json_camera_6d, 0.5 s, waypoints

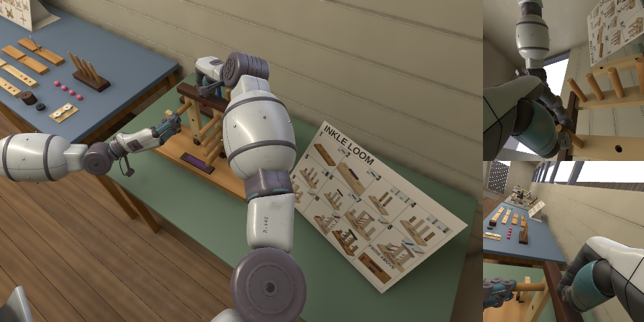R -116 -207 839, -27 40 88, -42 -87 26, 0, tips 15 61 148, 26 67 156, 9 56 79. L -220 -133 874, 55 -68 48, -71 -7 70, 5, tips 21 -44 153, 34 -67 153, 9 -73 154. Base. Camera 1637, -3 -59 -81
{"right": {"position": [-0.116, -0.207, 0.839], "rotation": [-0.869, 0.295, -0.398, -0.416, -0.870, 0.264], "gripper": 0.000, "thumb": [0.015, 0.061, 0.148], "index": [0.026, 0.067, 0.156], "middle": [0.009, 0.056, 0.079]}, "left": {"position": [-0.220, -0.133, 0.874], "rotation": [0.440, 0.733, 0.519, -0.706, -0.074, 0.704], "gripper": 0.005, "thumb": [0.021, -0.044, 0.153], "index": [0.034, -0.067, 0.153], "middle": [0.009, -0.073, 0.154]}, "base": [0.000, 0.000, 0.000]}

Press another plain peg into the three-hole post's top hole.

{"right": {"position": [-0.117, -0.200, 0.860], "rotation": [-0.868, 0.297, -0.398, -0.423, -0.862, 0.278], "gripper": 0.001, "thumb": [0.024, 0.077, 0.142], "index": [0.030, 0.036, 0.142], "middle": [0.009, 0.056, 0.079]}, "left": {"position": [-0.220, -0.133, 0.874], "rotation": [0.438, 0.736, 0.516, -0.708, -0.071, 0.703], "gripper": 0.007, "thumb": [0.021, -0.043, 0.153], "index": [0.034, -0.069, 0.154], "middle": [0.009, -0.074, 0.154]}, "base": [0.000, 0.000, 0.000]}
